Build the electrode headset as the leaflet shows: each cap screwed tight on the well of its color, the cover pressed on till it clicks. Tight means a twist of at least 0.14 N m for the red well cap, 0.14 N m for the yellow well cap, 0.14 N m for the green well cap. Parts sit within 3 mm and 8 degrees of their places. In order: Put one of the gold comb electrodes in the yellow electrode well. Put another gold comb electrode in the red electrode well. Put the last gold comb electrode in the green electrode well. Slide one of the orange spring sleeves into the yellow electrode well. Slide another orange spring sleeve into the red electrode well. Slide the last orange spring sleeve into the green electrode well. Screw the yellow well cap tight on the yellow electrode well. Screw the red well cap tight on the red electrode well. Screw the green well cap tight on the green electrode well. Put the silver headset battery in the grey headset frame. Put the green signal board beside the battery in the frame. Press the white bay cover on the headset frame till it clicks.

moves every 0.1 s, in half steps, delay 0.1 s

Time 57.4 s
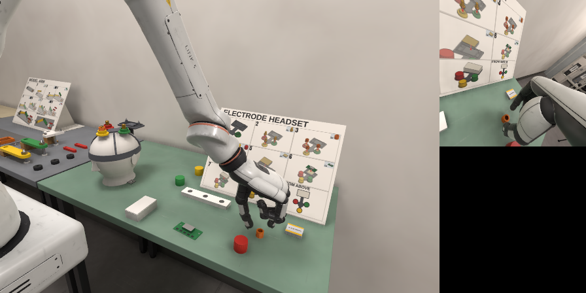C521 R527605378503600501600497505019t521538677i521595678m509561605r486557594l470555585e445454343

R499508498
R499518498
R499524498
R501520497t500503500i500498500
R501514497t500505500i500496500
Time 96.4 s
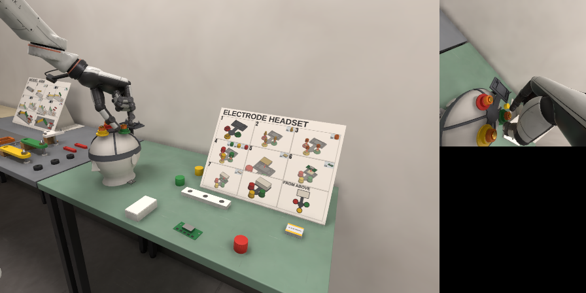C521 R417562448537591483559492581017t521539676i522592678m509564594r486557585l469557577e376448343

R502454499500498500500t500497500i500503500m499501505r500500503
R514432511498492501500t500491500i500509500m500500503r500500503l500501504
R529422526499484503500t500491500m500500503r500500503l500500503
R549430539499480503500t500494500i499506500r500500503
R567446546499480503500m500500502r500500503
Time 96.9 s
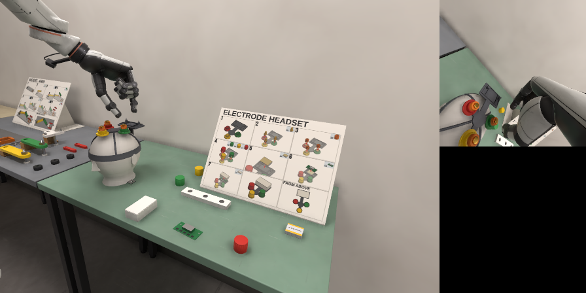C521 R420549452537591484553493584026t521533677i522600678m509562603r486557591l469556584e377445338

R581468547499480503500
R588482543502478504500
R590502534502476504500
R592516524503476501500
R594534514503476501500
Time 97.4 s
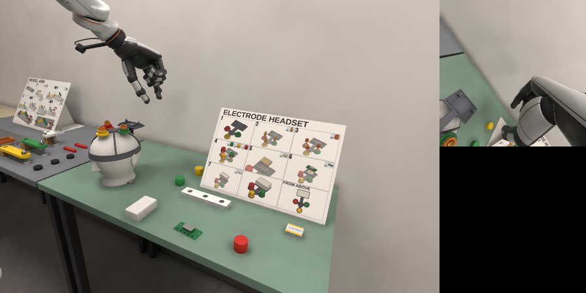C521 R441542465537592490535496594029t521531677i521602678m509562605r486557593l470555585e385448343

R589546508502476504500
R579556499502478504500
R568560495503478501500
R558560491503480501500
R550560490501482502500
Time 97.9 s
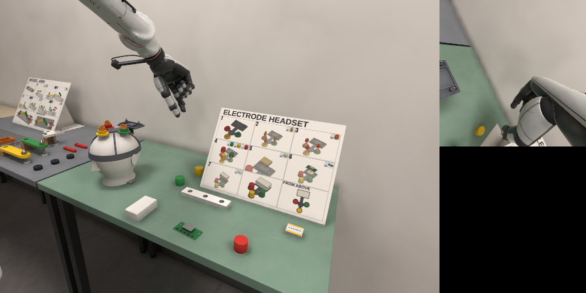C521 R463555468537593497513498599029t521531677i521602678m509562605r486557593l470555585e398454350

R543564489501484502500
R535570491501484502500
R529574491501482502500
R527580492501482502500
R526584490499482503500
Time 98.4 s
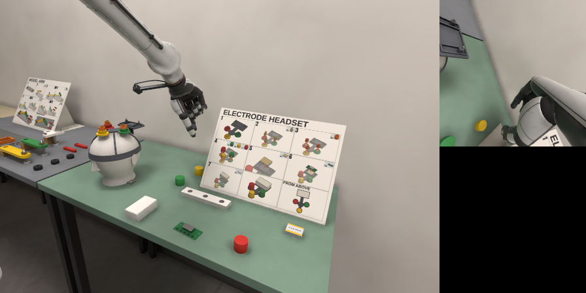C521 R475573466536593502496499600029t521531677i521602678m509562605r486557593l470555585e408462355

R522590490499480503500
R514596492500482500500
R507592492500486500500
R500568496501490502500
R497536497
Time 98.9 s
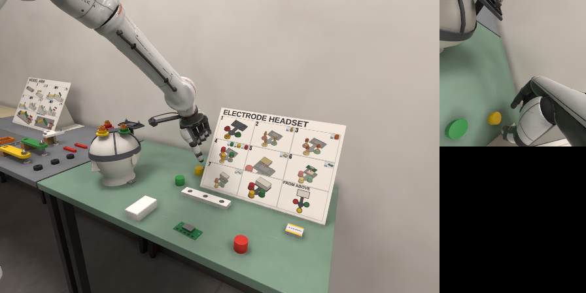C521 R480597465534594506480501598029t521531677i521602678m509562605r486557593l470555585e419475362

R497516497
hold
hold
hold
hold
hold
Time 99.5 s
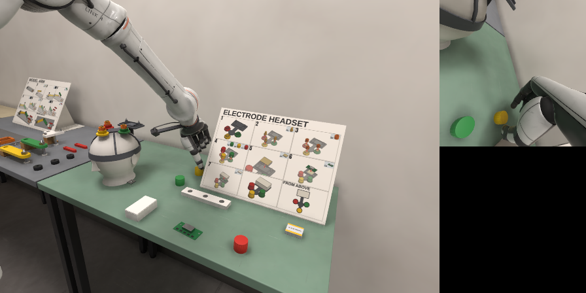C521 R480603465533594508478500597029t521531677i521602678m509562605r486557593l470555585e420477363

R497498499
hold
R497498499
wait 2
R500512496
R501526493
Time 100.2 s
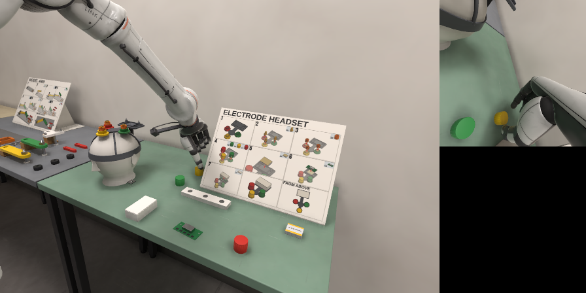C521 R479603465533594508478500597029t521531677i521602678m509562605r486557593l470555585e420477363

R501532493
R503528497t500503500i500497500
R501518497t500506500i500495500
R498510496i500494500
R499500498t500504500i500494500
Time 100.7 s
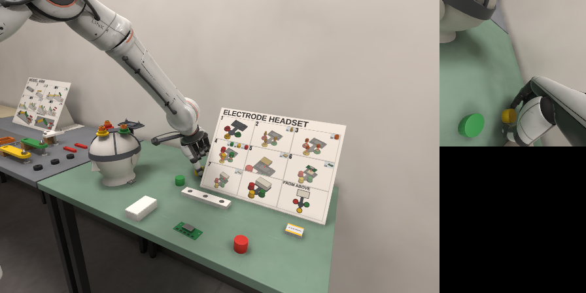C521 R480610464533594508478500597024t521535677i522599678m509562605r486557593l470555585e422481365

Rt500504500i500494500
Ri500494500
Rt500504500i500494500
Rt500504500i500494500
Rt500503499i500495498l500500499
Rt501510498i501490497m500500496r500500497l501501497
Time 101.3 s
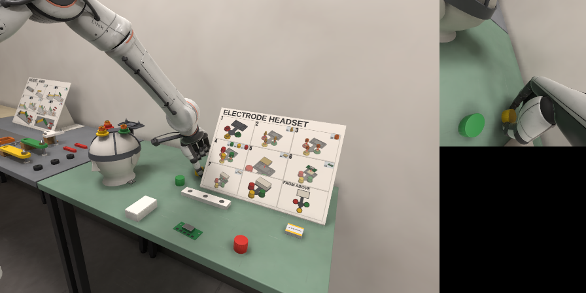C521 R480610464533594508478500597016t521539677i522591679m509562605r486557593l470555585e422481365

Rt501516496i502485495r500500496l501501496
R499494498t501517496m500500495r500500496l501501496
R497476497t501518495i502484495m500500495r500500496l501501496
R497452497500502500500r500500496
R492424497500508500500m500500496r500501496l500501497
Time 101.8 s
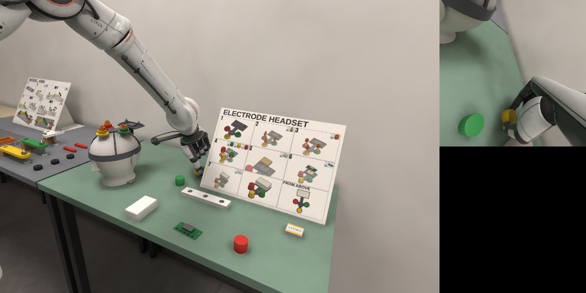C521 R480609464533594508478500597014t521540677i522590678m509563600r486557589l470557580e422480364

R488408497498514501500t502516496m500500496r500501496l500500497
R479400497498516501500
R473404495497516499500m500500496r499501496l500501497
R465410492497516499500t501517496m500500496l500501497
R456414489498518501500
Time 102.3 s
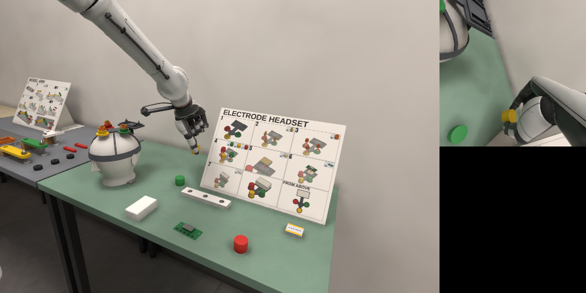C521 R476585463534594504489500599014t521540677i522590678m509563594r486558583l470558575e412466357

R450424486498518501500m500501497r500502498l500501498
R447432485497516499500
R442438483497516499500
R434442480498516501500
R428444478498518501500
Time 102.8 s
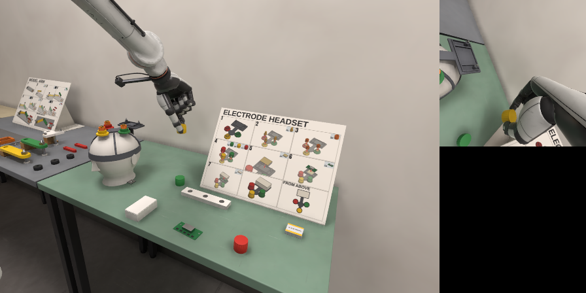C521 R462565459534594498505500600015t521540677i522590678m509564589r486560580l469559572e399453347

R420450475496520502500
R414456475496520500500
R410464475497520499500
R408472476498520501500
R402482474496518502500
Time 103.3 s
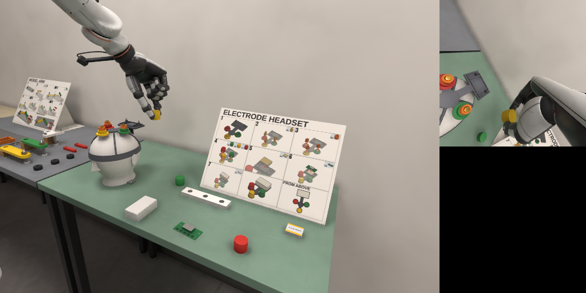C521 R442553454533594493521500598015t521541677i522590678m509564589r486560580l469559572e386445336

R398490474496518500500
R397498472496518500500
R403504470496518502500
R404512469498516501500
R417520472498512501500
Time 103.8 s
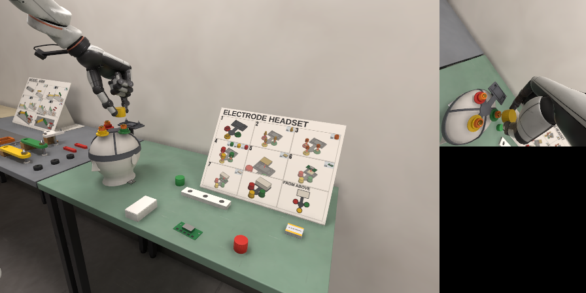C521 R413550446531594486539501592015t521541677i522590678m509564589r486560580l469559572e377442329

R450530481496508502500
R481532491
R498522496
hold
hold
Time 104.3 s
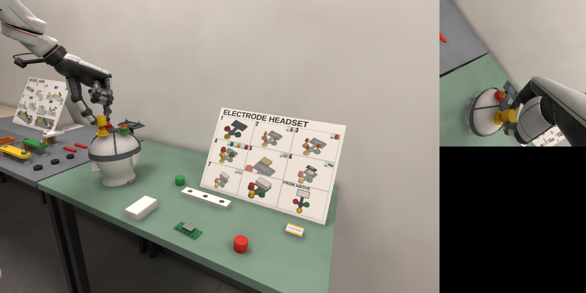C521 R401556442530594483545502589015t521541677i522590678m509564589r486560580l469559572e375443331

hold
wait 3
R503498497
hold
hold
hold
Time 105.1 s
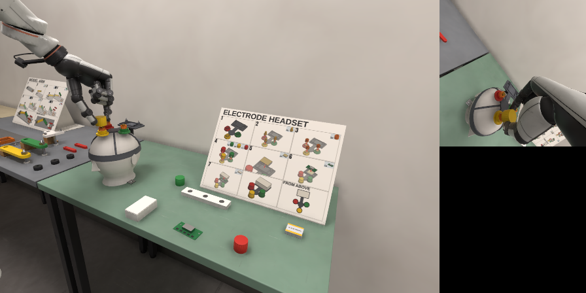C521 R401556441530594483545502589015t521541677i522590678m509564589r486560580l469559572e375443331

R501502497
R501506497
R503508497501500502500
R504506494503500507500
R507506492508500512500
R510506493508498512500
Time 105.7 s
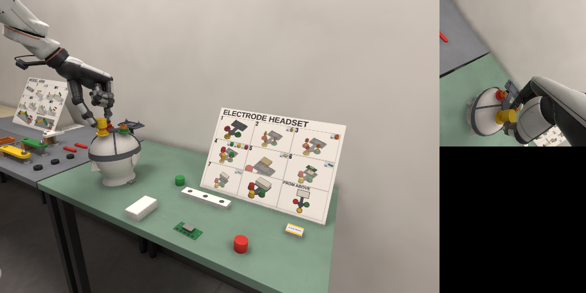C521 R401558441527595484545502589015t521541677i522590678m509564589r486560580l469559572e375443331

R506508495505498511500
R503508497
R499506498
R498502501
R498500501
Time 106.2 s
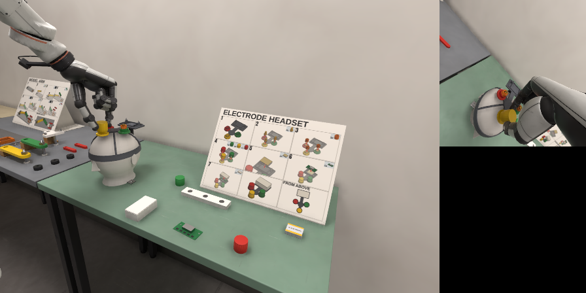C521 R402561441521597487544502590015t521540677i522590678m509564589r486560580l469559572e376442329

R496500500498502496500
R496500500497502493500
R496500500495500489500
R497500499495500489500
R500500500496500491500
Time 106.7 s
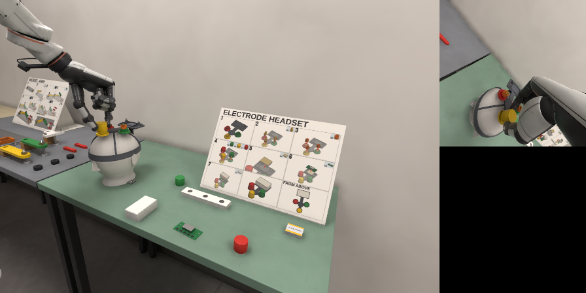C521 R401561441525596485545502589015t521541677i522590678m509564589r486560580l469559572e375443331

R501502497498500495500
R501502497
R501502497
hold
hold
R501500497499516498500
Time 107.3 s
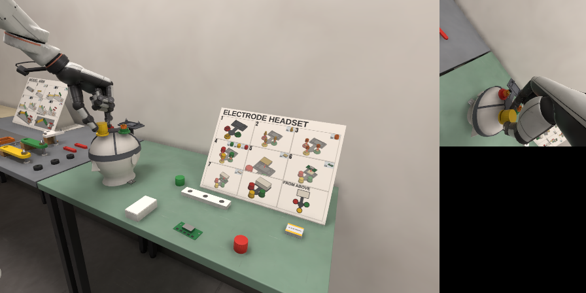C521 R401562441530594483545502589015t521540677i522590678m509564589r486560580l469559572e375443333

R502500499499532498500t502517495i502485496r499501499
R503500501500536500500
R504500500500536500500
R504500500500536500500
R503498501498534501500t502513497i502488497
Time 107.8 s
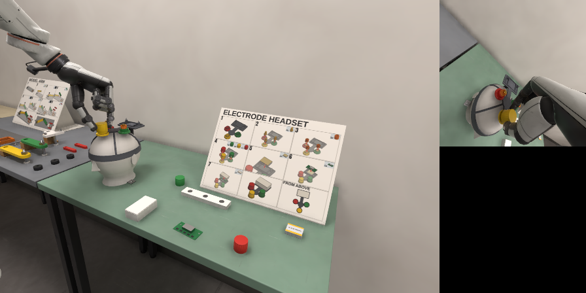C521 R401562441525594476567501575015t521541676i522590678m509564589r485561579l469560572e373446340

R502498499498524501500t501505499i501496499
R502498499500514500500t500499500i500501500
R504498494510506507500t500499500i500501500
R505498491521500512500t500498500i500502500
R506496489525500517500i500502500
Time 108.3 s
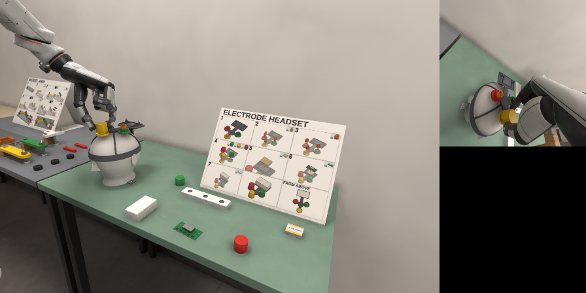C521 R402562441517595474580502560017t520539677i522592678m509564589r485561579l469560572e373448344

R507496490526500519500t500497500i500503500
R507494490528500518500t500498500
R503490488525500515500t501501500i499500500m500499505r500499502l500499502
R492492486515500509500i500499500m500499508r500497509l501497507
R485496482t501503500i500497500m499498515r501497514l501496512
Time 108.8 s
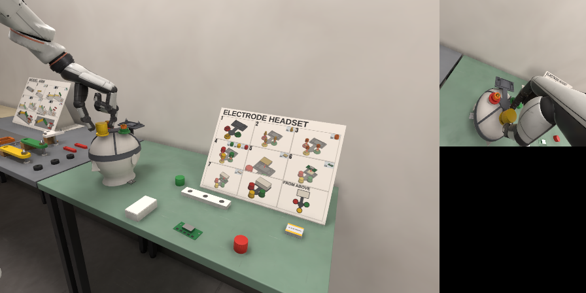C521 R402561440502600498579500561021t521537676i521595678m509563590r485560580l469559572e376442330

R496500467
R510502454t500506499i501487498m500500505r500500504l501500503
R520502471t501511497i503480495m500500496r500500496l501501497
R521500503t501514496i503479494r500500496
R516498541t501511497i502487496m500500495r500500496l501501496
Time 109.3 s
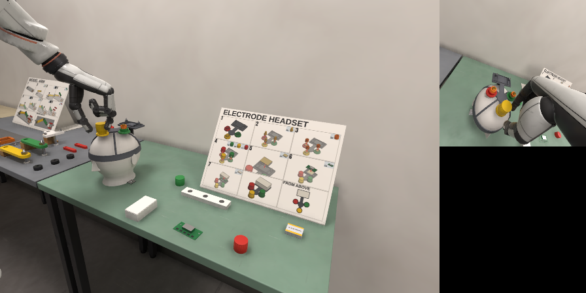C521 R403561434501600501580499560010t522544675i522590678m509561602r486558592l470556582e376441323

R507496565m500500496r500500496l501501497
R493496571t502501500i500497500m500500496l501501497
R481498566m500500496r500501496l500501497
R475500542504500500500t519511501i499503502m500500496r500501496l500500497
R476500511t519513501i498512503m500500507r500499507l500498506
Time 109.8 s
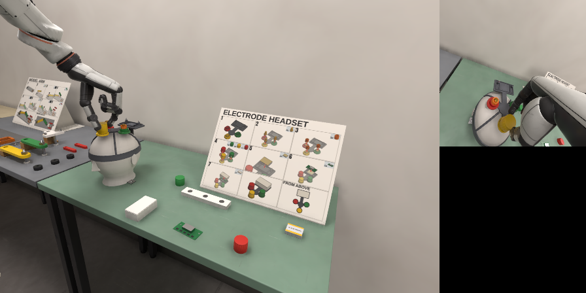C521 R404561445500600498579501561017t500531674i523579675m509561595r486558585l470558577e377444334

R503500501500500500500t514515499
R512498497t507502500l500499507
Rm500500503r500500503
Rt501501500m500500503l500500502
Rt499500500m499500503
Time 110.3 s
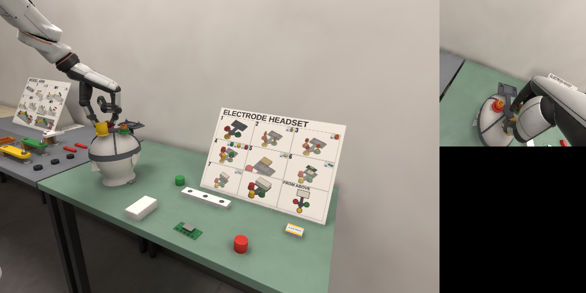C521 R402561447500600499579501561010t527544676i522591678m509561602r486557593l470556583e376444334

Rt498500500m499501503
R497498497t496500500
R489498494503500501500t496499500
R487500471t495499500
R491502442502500499500t497498500
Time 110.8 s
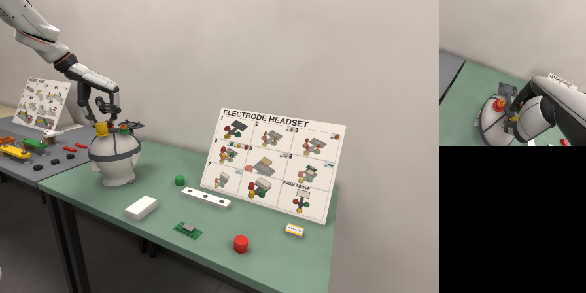C521 R400561446500600500579500561011t524544676i522592678m509561605r486557593l470555585e376444334

R501502434
R511502438
R519502459i501486498
R521502493i501486498
R519498531i501491498
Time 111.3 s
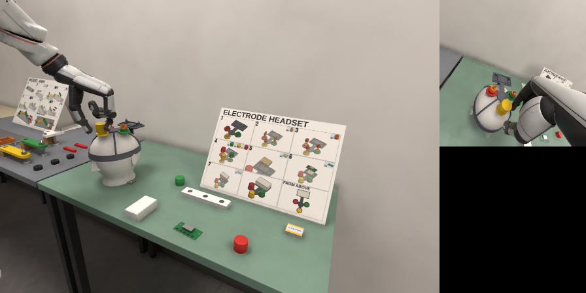C521 R402562433500600502579499561014t521542676i522592678m509561605r486557593l470555585e376441322

R513496558i500495499
R501496565i500498500
R488498560i499502501
R482500539t507513499i499504501
R481500506t506517498i500504500
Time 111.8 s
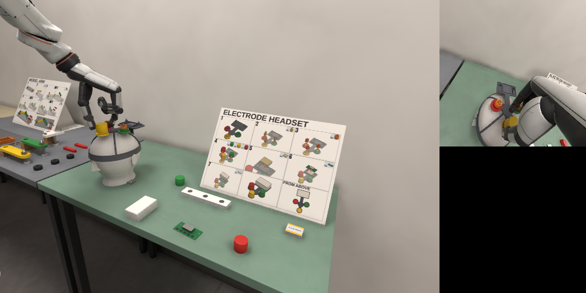C521 R402561447500600500579500561021t520532678i522588678m509561605r486557593l470555585e376444334

R485498467t503512498i500503500
R491498441t501504499
R502498431t498498500
R512502435t497496501
R518504457i500488498
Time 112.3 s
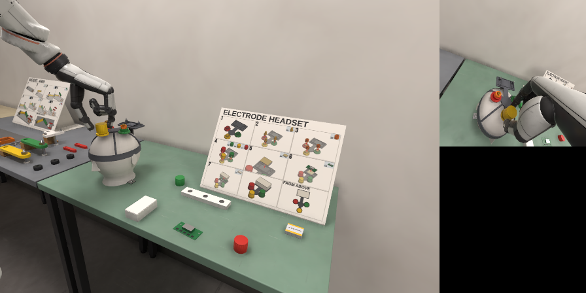C521 R400561437501600502579499561016t523544676i521602680m509562606r486557593l470555585e376441326

R520502491i500487498
R520500530i500491498
R518500558i500495499
R505500564i499500500
R490498560i499503501
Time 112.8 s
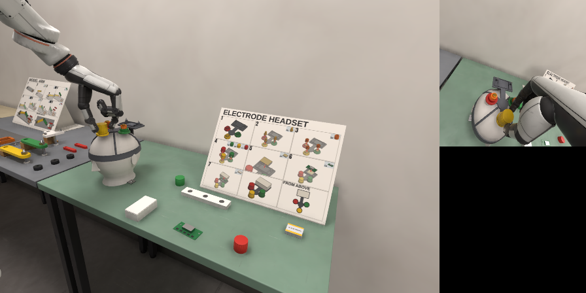C521 R405562441500600500579500561020t515533678i522587677m509561605r486557593l470555585e377442329

R481498540t509514498
R481500506t508520497
R485498467t504515497i500501500
R492494440
R502496433t499504499
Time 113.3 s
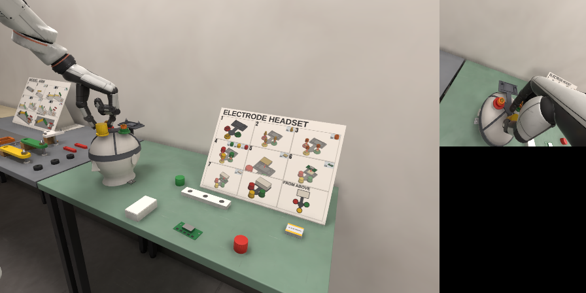C521 R400562444500600501580499561008t526546676i522590678m509562606r486557593l470555585e376443333

R515500436t497502500
R520502456t497499500i500490498
R520500491t497495501i500490498
R517500532t498494501i500495499
R510500561t499495501i500499500
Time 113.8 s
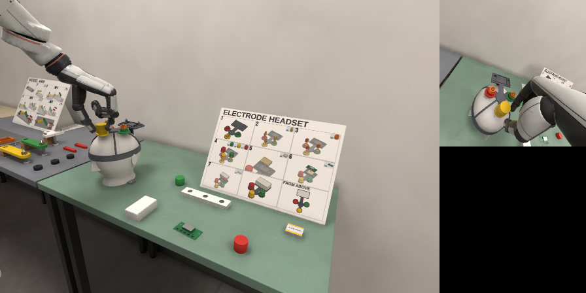C521 R404562435500600501580499561009t522545676i521590678m509561605r486557593l470555585e376441323

R498498567i500501501
R487496563i500502500
R482498539t508515499
R483498506t505518498
R483496464t502511498
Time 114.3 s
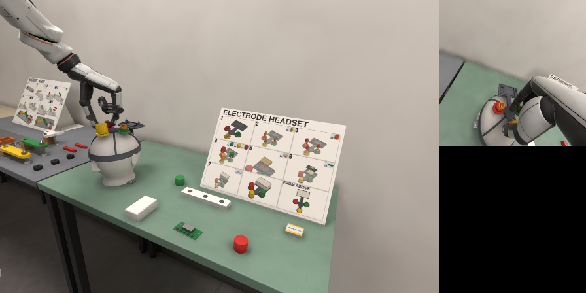C521 R401562449500600500580500561015t522540677i522591678m509562606r486557593l470555585e376444335

R490498434t499501500
R502500427t498497500
R511502431t497495501
R515504456t499497500i500488498
R518504492i501486498
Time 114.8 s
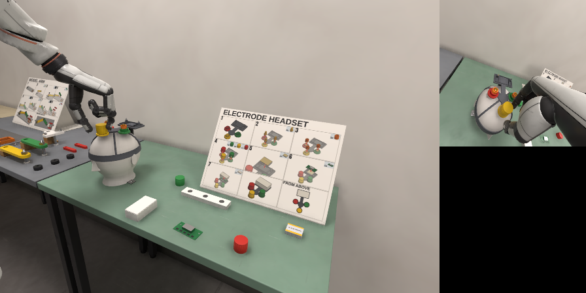C521 R401562433500600501580499561016t521542677i521598679m509561605r486557593l470555585e376441323

R519500533i500491499
R514500560i500495499
R501500565i500497500
R489498562i500501500
R481500540t506512499i499504501
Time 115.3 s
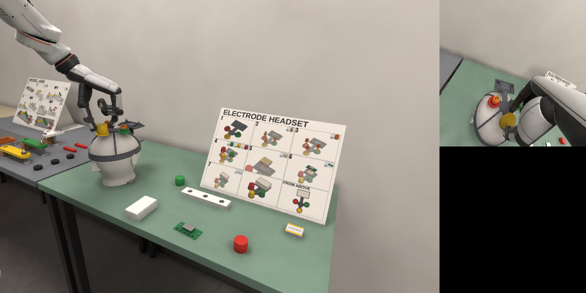C521 R403562444500600500579500561024t516529678i522587677m509561605r486557593l470555585e377443331

R479502507t505516498
R481498469t502511499
R488494440t500502500
R501496429t499498500
R513502432t498496500
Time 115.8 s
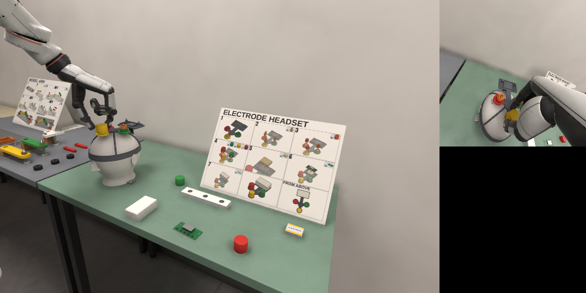C521 R399561440500600501579499561013t523545676i521598679m509562606r486557593l470555585e375442330

R520504456t499497500i501489498
R522502490i501487497
R517500508i501491498
R509498505
hold
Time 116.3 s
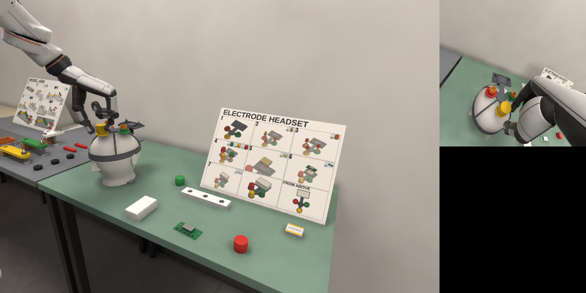C521 R403562435500600501579500561012t521542676i522588677m509561605r486557593l470555585e376441324

hold
Ri500499500
Ri499500500
R499500498i499501500
hold
Ri499501500
Ri499502500
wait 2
R505498526
